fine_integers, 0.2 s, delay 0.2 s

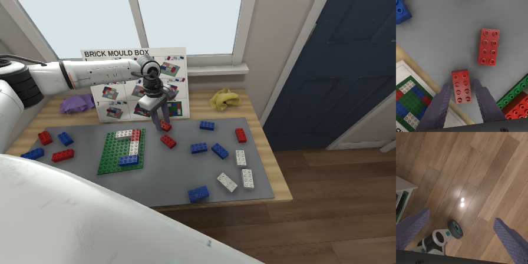R 271 -500 121, 0 0 -100, -71 -71 0, 128. L 499 340 31, 0 0 -100, -99 12 0, 45. Base. Head 22 51. Camera 141 29 530, 58 24 -78, 38 -93 0
27121,-49963,12083,29030,-12003,37,12800,49905,33975,3137,20777,-23513,-49,4549,0,0,0,3845,8905

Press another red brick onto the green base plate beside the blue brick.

27121,-49968,12074,29030,-12003,37,12800,49924,33992,2666,20779,-23515,-48,549,-12,4,-1,3828,8898
